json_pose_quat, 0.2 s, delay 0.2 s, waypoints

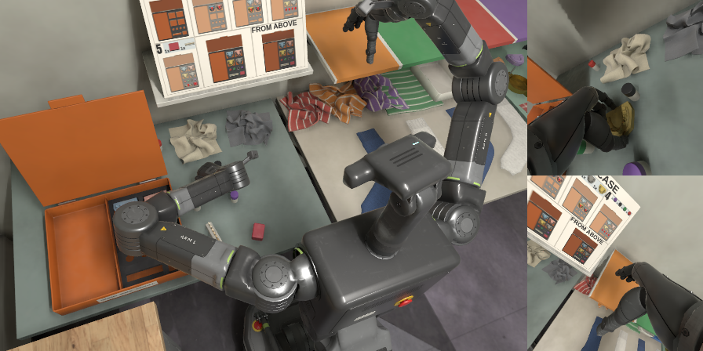R 471 -150 1306, 0 0 -100, 100 0 0, 96, tips 15 -12 123, 21 106 124, 4 106 125, -13 107 122, -28 104 102. L 469 237 819, 2 1 -100, -86 -50 -2, 37, tips 15 -10 124, 16 -79 126, 6 -44 64, -10 -41 57, -22 -41 52. Base. Camera -132 360 1901, 46 -23 -86, -34 -94 7
{"right": {"position": [0.471, -0.150, 1.306], "rotation": [0.000, 0.708, 0.706, 0.000], "gripper": 0.096, "thumb": [0.015, -0.012, 0.123], "index": [0.021, 0.106, 0.124], "middle": [0.004, 0.106, 0.125], "ring": [-0.013, 0.107, 0.122], "little": [-0.028, 0.104, 0.102]}, "left": {"position": [0.469, 0.237, 0.819], "rotation": [0.006, -0.867, 0.498, -0.005], "gripper": 0.037, "thumb": [0.015, -0.010, 0.124], "index": [0.016, -0.079, 0.126], "middle": [0.006, -0.044, 0.064], "ring": [-0.010, -0.041, 0.057], "little": [-0.022, -0.041, 0.052]}, "base": [0.000, 0.000, 0.000]}

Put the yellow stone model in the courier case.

{"right": {"position": [0.472, -0.150, 1.306], "rotation": [-0.001, 0.708, 0.707, 0.000]}, "left": {"position": [0.470, 0.238, 0.826], "rotation": [0.006, -0.867, 0.499, -0.005], "gripper": 0.022, "thumb": [0.017, -0.037, 0.120], "index": [0.018, -0.053, 0.120], "middle": [0.006, -0.045, 0.063], "ring": [-0.010, -0.042, 0.056], "little": [-0.021, -0.041, 0.052]}}
